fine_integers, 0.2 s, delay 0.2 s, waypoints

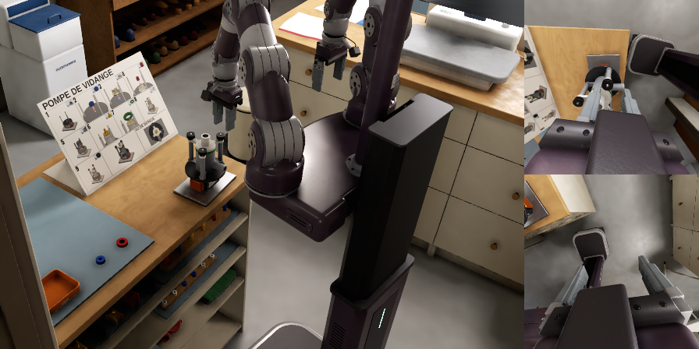R 278 -307 310, 0 0 -100, 0 -100 0, 94. L 424 -22 217, 0 0 -100, -100 -1 0, 38. Base. Camera -576 998 1159, 50 -61 -62, -74 -67 6
27819,-30710,30987,-31398,-1,24,9400,42399,-2193,21690,22314,-22068,0,3805,0,0,0

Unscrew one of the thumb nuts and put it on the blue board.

27801,-30765,30972,-31407,0,13,9400,43218,-1827,20161,19998,-24168,82,3805,23,-60,-1
